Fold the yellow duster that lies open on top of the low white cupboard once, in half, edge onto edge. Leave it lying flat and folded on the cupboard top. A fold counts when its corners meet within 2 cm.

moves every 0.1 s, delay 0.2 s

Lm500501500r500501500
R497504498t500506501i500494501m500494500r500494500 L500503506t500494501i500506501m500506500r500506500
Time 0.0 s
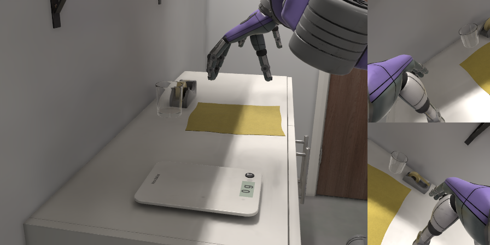C520 R559553575500600500403500522096t515488623i521606624m504606625r487607622e641546592 L530553470500600500598500478096t515512623i521394624m504394625r487393622e550520390

R492510496500499500500t500511501i500489501m500488500r500488500 L501509515500499500500t500489501i500511501m500512500r500512500
R487518494t500511501i500488501m500488500r500488500 L502516524t500488501i500512501m500512500r500512500
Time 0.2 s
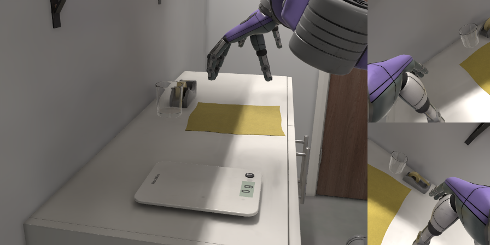C520 R559553575500600500403500522096t515488623i521605624m504606625r487606622e641546592 L530553471500600500598500478096t515512623i521395624m504394625r488394622e550520390

R483525492500498500500t500512500i500488500m500488500r500488500 L502522530500498500500t500487500i500512500m500512500r500512500
R483528491t500512500i500489500m500488500r500488500 L503526533t500488500i500511500m500512500r500512500
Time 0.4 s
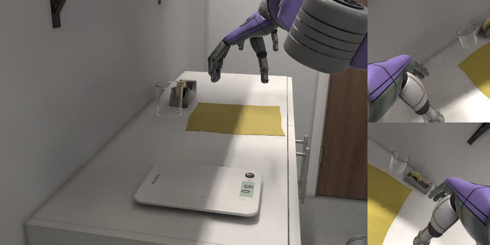C520 R556555574500600500402500521085t515496624i521596626m504598625r488598622e639547592 L531555475500600500598500479086t515504624i521404626m504403625r488402622e549520393

R484528491500498500500t500512500i500489500m500488500r500488500 L503528532500498500500t500488500i500511500m500512500r500512500
R486530492t500512500i500489500m500488500r500488500 L503529530t500488500i500511500m500512500r500512500e493511530
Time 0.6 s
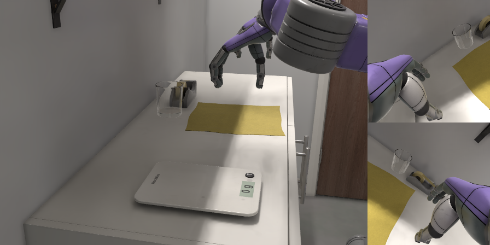C520 R553561572501600500402501520072t515503624i521589626m504591625r488591622e637550591 L531561482500600500598500480071t515496624i521411626m504410625r488410622e546522400

R486531493500498501500t500511500i500489500m500488500r500488500e497514496 L502530529501498500500t500489500i500511500m500512500r500512500e495511529
R488529494t500510500i500488500m500488500r500488500 L502530526t500490500i500512500m500512500r500511500
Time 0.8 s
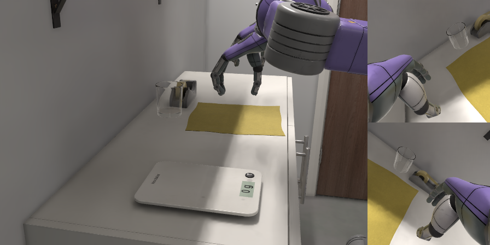C520 R549568570501600500402501519057t515511624i521582626m504583625r488583622e635554591 L532567488501600499598499481056t515489624i521418626m504418625r488418622e544525408

R491525495500499501500t500509500i500494500m500495500r500495500 L502527521500499501500t500492500i500506500m500505500r500505500
R493523495500499500500t500502500i500495500m500496500r500496500 L502525516500499501500t500498500i500505500m500504500r500504500
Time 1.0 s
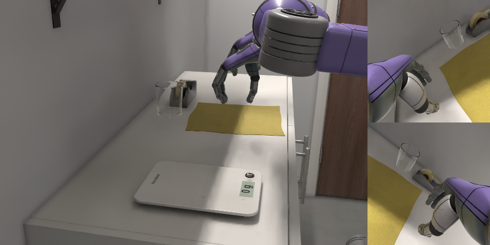C520 R546574568500600500402500517042t515518624i521575626m504575625r488575622e634557590 L532573495501600500598499483042t515482624i521425626m504425625r488425622e543527414

R495517497500499500500t500503500 L501518512t500497500
R497509498t500502499i500496499 L501511507t500496499i500505499m500503499
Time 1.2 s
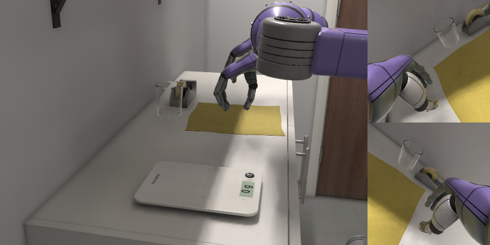C520 R544580567500600500401500517033t515523625i521570626m504571625r488571622e634560589 L533580499500600499599500483033t515477625i521430626m504429625r488429622e542530419

R499504499t501509498i500495498m500497499 Lt500498500i500501500m500501500
Rt500501500i500499500m500499500 Li500499500
